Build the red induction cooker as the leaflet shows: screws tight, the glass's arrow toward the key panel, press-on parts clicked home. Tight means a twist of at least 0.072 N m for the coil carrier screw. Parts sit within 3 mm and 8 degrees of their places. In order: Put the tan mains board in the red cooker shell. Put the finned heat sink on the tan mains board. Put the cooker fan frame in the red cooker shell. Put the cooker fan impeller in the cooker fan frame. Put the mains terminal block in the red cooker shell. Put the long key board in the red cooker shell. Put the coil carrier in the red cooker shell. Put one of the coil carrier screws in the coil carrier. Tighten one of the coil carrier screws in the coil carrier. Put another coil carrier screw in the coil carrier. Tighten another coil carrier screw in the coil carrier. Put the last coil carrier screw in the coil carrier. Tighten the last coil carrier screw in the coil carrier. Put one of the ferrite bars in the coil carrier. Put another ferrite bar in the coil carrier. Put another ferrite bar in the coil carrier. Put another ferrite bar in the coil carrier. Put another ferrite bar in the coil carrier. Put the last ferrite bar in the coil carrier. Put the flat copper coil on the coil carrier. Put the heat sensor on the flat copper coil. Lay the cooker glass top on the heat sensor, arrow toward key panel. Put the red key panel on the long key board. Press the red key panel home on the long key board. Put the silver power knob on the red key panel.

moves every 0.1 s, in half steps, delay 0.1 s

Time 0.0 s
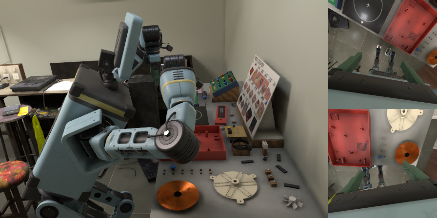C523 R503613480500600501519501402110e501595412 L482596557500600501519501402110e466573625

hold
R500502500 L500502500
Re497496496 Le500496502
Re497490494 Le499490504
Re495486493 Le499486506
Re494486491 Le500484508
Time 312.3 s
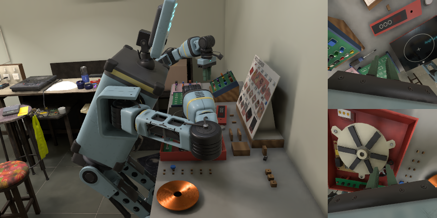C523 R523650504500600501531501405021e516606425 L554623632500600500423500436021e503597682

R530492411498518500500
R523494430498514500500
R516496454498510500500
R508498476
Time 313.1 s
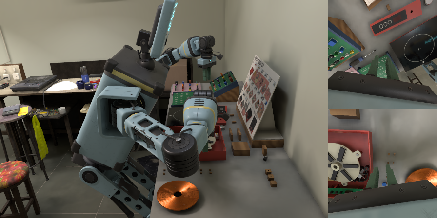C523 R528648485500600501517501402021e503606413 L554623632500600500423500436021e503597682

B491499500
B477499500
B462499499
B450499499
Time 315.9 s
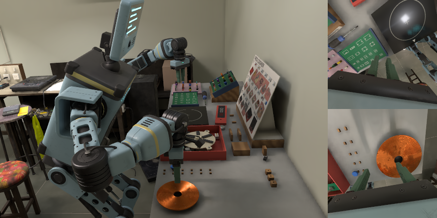C523 R501655454500600500492500400075e442607404 L516623634500600500423500437021e464597684

hold
R500500502
hold
hold
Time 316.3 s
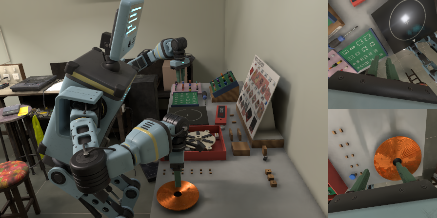C523 R501656453500600500491500400075e441607404 L516623634500600500423500437021e464597684

R500500500
hold
R502500500
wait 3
R496516499
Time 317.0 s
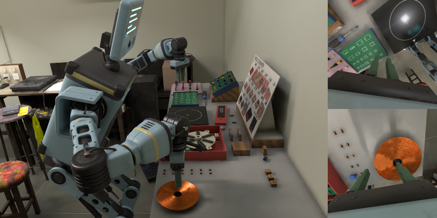C523 R501656453500600500491500400075e441607404 L516623634500600500423500437021e465597684

R491532496
R491538494498500502500
R495532495
R500520498
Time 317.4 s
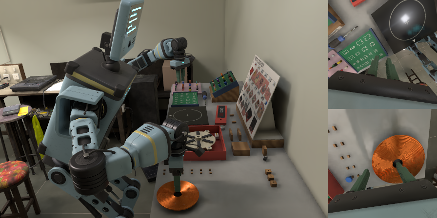C523 R500663452500600500491500400075e440609404 L516623634500600500423500437021e465597684

hold
hold
R500498500500500500460
R500498500500500500460
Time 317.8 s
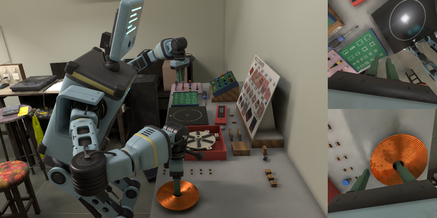C523 R500664452499600500491500400071e440609404 L516623634500600500423500437021e465597684

R500500500500500500460
R500500500500500500490
R500500500500500500490
R500500500500500500490
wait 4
R500482500e500486498
R501464506
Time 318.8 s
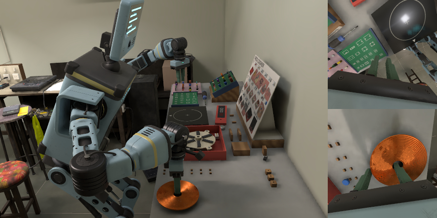C523 R500664452499600500491500400063e440608404 L516623634500600500423500437021e465597684

R509446525
R517440548
R526452572
R532472590
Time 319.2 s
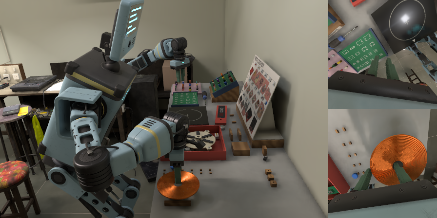C523 R502653459500600500491500400063e449606407 L516623634500600500423500437021e465597684

R533488599
R536496601e590506556
R536498601e587500563
R534498603e585500571
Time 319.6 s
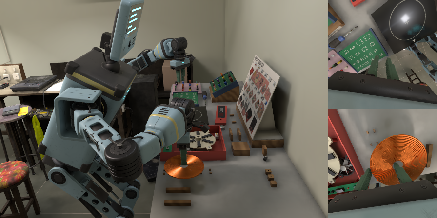C523 R510651480499600500491500400063e469608419 L516622634500600500423500437021e465597684

R534500603e578504575
R536500601e573500582
R536498601
R534498603
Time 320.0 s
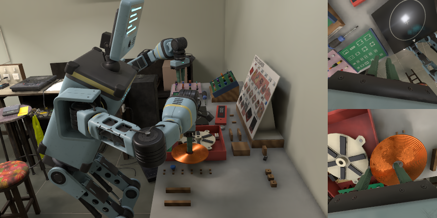C523 R517651502499600500491500400063e485608437 L516623634500600500423500437021e465597684

R534498601
R533498599
R532500592
R530502582e528490582
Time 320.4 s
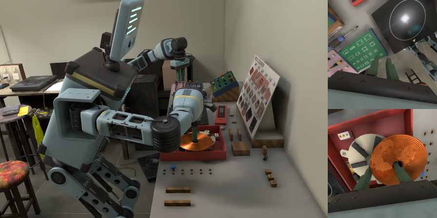C523 R525651524499600500491500400063e495608457 L516623634500600500423500437021e465597684

R522502561
R514502540500500498500
R505504517
hold
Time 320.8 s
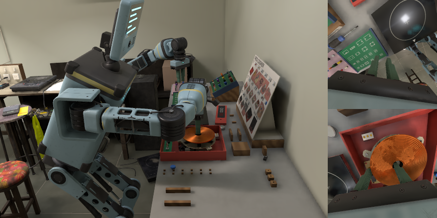C523 R529652536499600500491500400063e498607466 L516623634500600500423500437021e464597684

hold
R502498500498500500500
hold
R500502500
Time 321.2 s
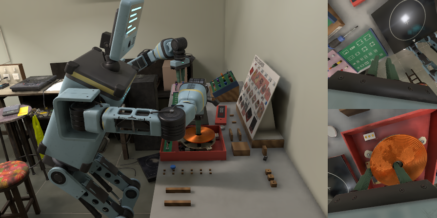C523 R529652536499600500491500400063e498607467 L516623634500600500423500437021e464597684

R498508498498500502500
R497512496
R498512498
R500508500
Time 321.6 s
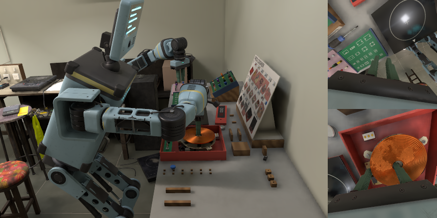C523 R529654536498600499491499400063e498609467 L516623634500600500423500437021e464597684

R500502500
hold
hold
R500502500500500500514
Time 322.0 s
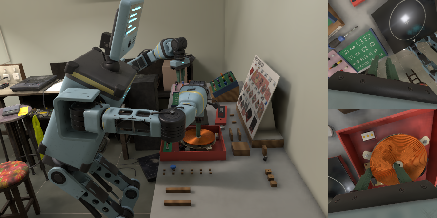C523 R529655536498600499491499400063e498609467 L516623634500600500423500437021e464597684

R500502500500500500506
hold
hold
hold
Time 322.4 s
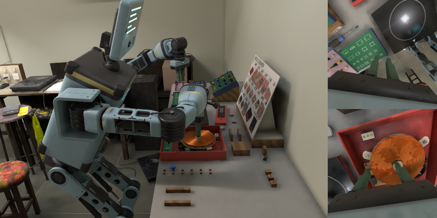C523 R529655536498600499491499400069e498609467 L516623634500600500423500437021e464597684

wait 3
R497488496
R491478487
R477478464
R459490437500500500466
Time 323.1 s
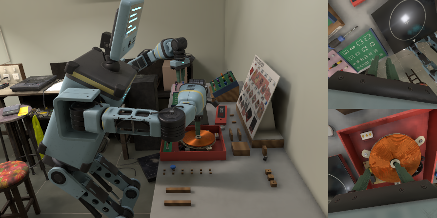C523 R526652533498600499491499400069e497608463 L516623634500600500423500437021e464597685

R450496420
R447498415e465498411
R445500415500500500500
R444500413
